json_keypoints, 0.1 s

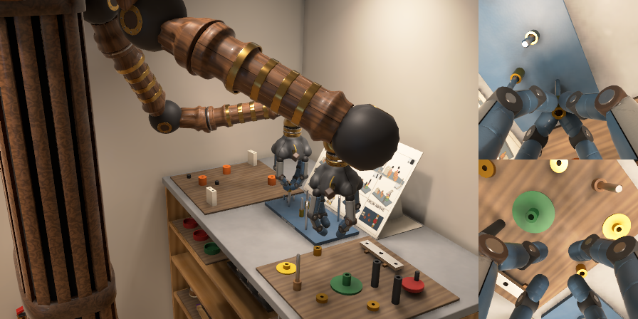R 541 -236 161, 0 0 -100, 0 100 0, 40, tips 0 -30 179, 30 0 179, 0 30 179, -30 0 179. L 659 168 98, -1 2 -100, -94 -34 0, 8, tips 0 14 178, 14 0 176, 0 -14 177, -15 0 177. Base. Camera -222 -1219 826, 41 83 -36, 89 -45 -1
{"right": {"points": [540.8, -235.6, 281.0, 540.6, -265.4, 160.9, 540.6, -205.6, 161.0], "thumb": [0.0, -29.7, 179.1], "index": [29.7, -0.1, 179.0], "middle": [0.0, 29.7, 179.0], "ring": [-29.7, -0.1, 179.0]}, "left": {"points": [659.8, 165.7, 217.9, 645.2, 163.0, 98.0, 671.9, 172.6, 97.9], "thumb": [0.0, 14.4, 177.6], "index": [13.7, -0.5, 176.4], "middle": [-0.3, -13.6, 176.7], "ring": [-14.5, -0.3, 176.6]}, "base": [0.0, 0.0, 0.000]}

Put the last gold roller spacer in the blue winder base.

{"right": {"points": [540.9, -235.4, 281.0, 540.6, -265.0, 161.0, 540.6, -205.8, 161.0], "thumb": [0.0, -29.5, 179.0], "index": [29.3, -0.1, 179.2], "middle": [0.0, 29.4, 179.2], "ring": [-29.4, -0.1, 179.2]}, "left": {"points": [659.6, 165.6, 213.2, 649.1, 164.3, 93.2, 668.0, 171.1, 93.2], "thumb": [0.0, -2.5, 166.7], "index": [-8.4, -0.4, 161.4], "middle": [0.6, 10.5, 160.7], "ring": [8.5, -0.3, 161.5]}, "base": [0.1, -0.1, 0.000]}
